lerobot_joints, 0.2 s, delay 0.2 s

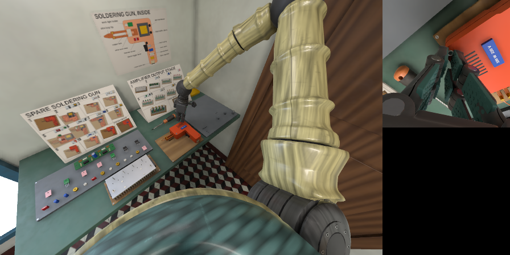R joints 133 33 21 111 -58 -36 -11, 711 -252 872, 8 12 -99, -79 62 1, 8. Torso joints 606. Base. Head -27 47. Camera 121 -37 1455, 61 -30 -73, -45 -89 0
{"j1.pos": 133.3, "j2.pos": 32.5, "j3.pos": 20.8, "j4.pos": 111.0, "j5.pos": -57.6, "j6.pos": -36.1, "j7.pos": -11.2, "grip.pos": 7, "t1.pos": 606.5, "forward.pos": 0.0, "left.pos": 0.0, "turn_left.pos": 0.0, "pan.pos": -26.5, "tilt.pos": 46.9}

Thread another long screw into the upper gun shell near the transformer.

{"j1.pos": 137.2, "j2.pos": 16.9, "j3.pos": 8.1, "j4.pos": 112.1, "j5.pos": -45.6, "j6.pos": -24.5, "j7.pos": 35.6, "grip.pos": 0, "t1.pos": 605.8, "forward.pos": 0.0, "left.pos": 0.0, "turn_left.pos": 0.0, "pan.pos": -26.4, "tilt.pos": 46.9}
